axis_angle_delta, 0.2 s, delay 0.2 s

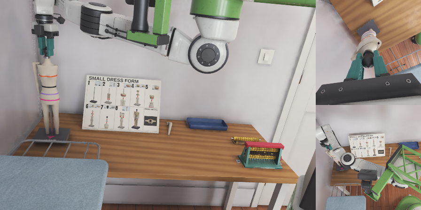R 1021 80 434, 0 0 -100, -95 -31 0, 26. Base. Camera 48 711 683, 48 -79 -38, -82 -56 10

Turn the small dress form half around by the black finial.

position: -0.1 0.0 0.3; rotation: 0.06 -0.14 -0.99 2.1; gripper: 0.0
base: 0.0 0.0 0.0
